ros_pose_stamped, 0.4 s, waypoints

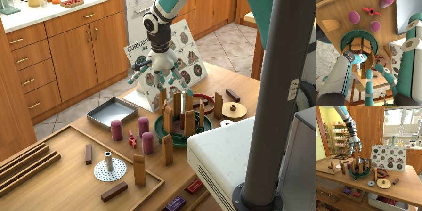R 581 84 236, 11 -12 -99, 68 -71 16, 32, tips 0 -24 146, 113 -37 129, 14 19 146, -14 20 146, -110 -36 132. Base. Camera -372 504 847, 77 -32 -56, -40 -92 -3
pose: {position: {x: 0.5807, y: 0.0844, z: 0.2355}, orientation: {x: 0.925, y: 0.372, z: 0.030, w: 0.075}}
gripper: {position: 0.0321}
thumb: {thumb_x: 0.0000, thumb_y: -0.0237, thumb_z: 0.1460}
index: {index_x: 0.1132, index_y: -0.0368, index_z: 0.1288}
middle: {middle_x: 0.0141, middle_y: 0.0193, middle_z: 0.1461}
ring: {ring_x: -0.0144, ring_y: 0.0199, ring_z: 0.1461}
little: {little_x: -0.1099, little_y: -0.0359, little_z: 0.1319}
base: {forward: 0.0000, left: 0.0000, turn_left: 0.000}

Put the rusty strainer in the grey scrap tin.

pose: {position: {x: 0.5659, y: 0.0555, z: 0.2506}, orientation: {x: 0.769, y: 0.635, z: 0.044, w: 0.053}}
gripper: {position: 0.0306}
thumb: {thumb_x: 0.0000, thumb_y: -0.0229, thumb_z: 0.1465}
index: {index_x: 0.1132, index_y: -0.0365, index_z: 0.1287}
middle: {middle_x: 0.0132, middle_y: 0.0192, middle_z: 0.1461}
ring: {ring_x: -0.0137, ring_y: 0.0191, ring_z: 0.1466}
little: {little_x: -0.1124, little_y: -0.0371, little_z: 0.1294}
base: {forward: -0.0001, left: 0.0000, turn_left: 0.000}
